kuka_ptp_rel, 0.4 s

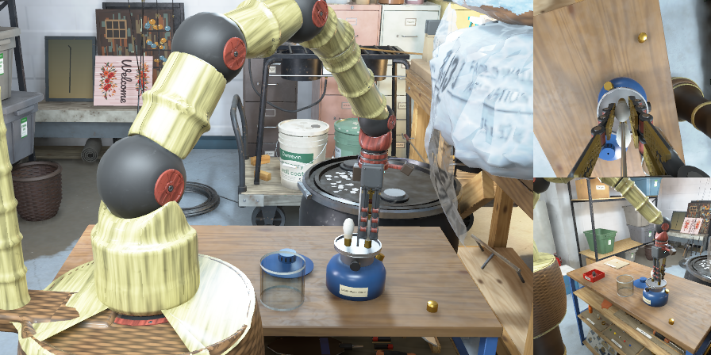R joints 34 41 28 66 0 45 -117, 611 -386 166, 0 0 -100, -99 12 0, 25. Torso joints 415. Camera -780 -264 810, 93 9 -35, 10 -100 1

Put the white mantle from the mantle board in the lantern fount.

GRIP(41.7)
